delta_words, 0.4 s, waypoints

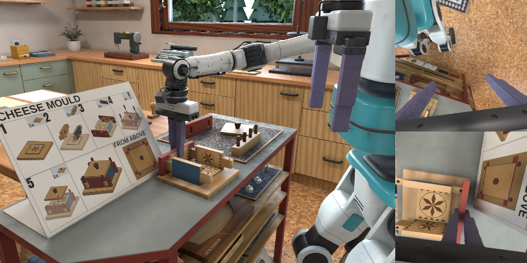R -61 399 906, 0 100 0, -82 0 57, 13. L 228 157 537, 0 100 0, -8 0 -100, 128. Base. Camera 462, 0 34 94, 100 0 0

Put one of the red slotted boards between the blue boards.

R right 18 near 13 close 13 L right 0 B500500500
